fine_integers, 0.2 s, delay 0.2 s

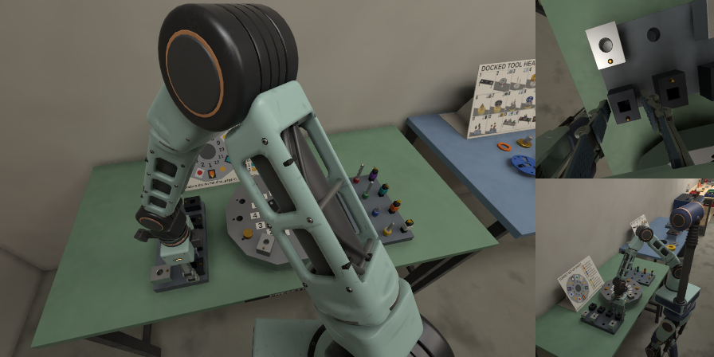R 258 355 45, 0 0 -100, 97 23 0, 54. Base. Camera -2 138 724, 65 2 -76, 3 -100 0
25773,35456,4500,19470,24634,40,5380,0,0,0

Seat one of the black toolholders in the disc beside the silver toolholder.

25758,35435,4210,19463,24632,75,2779,-21,-1,0
